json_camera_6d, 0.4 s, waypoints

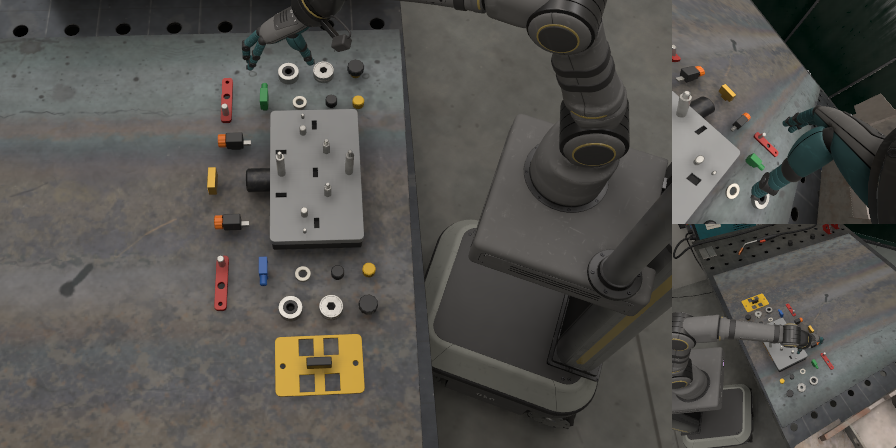R -92 -268 1270, -2 42 91, -100 2 -3, 81, tips 12 -10 103, 20 89 104, 6 89 105. Base. Camera 1215, 1 -42 -91
{"arm": {"position": [-0.092, -0.268, 1.270], "rotation": [0.036, 0.906, -0.422, -0.999, 0.024, -0.033], "gripper": 0.081, "thumb": [0.012, -0.010, 0.103], "index": [0.020, 0.089, 0.104], "middle": [0.006, 0.089, 0.105]}, "base": [0.000, 0.000, 0.000]}

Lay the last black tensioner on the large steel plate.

{"arm": {"position": [-0.042, -0.310, 1.258], "rotation": [0.036, 0.905, -0.423, -0.999, 0.028, -0.026], "gripper": 0.081, "thumb": [0.012, -0.011, 0.104], "index": [0.020, 0.089, 0.105], "middle": [0.005, 0.089, 0.105]}, "base": [0.000, 0.000, 0.000]}
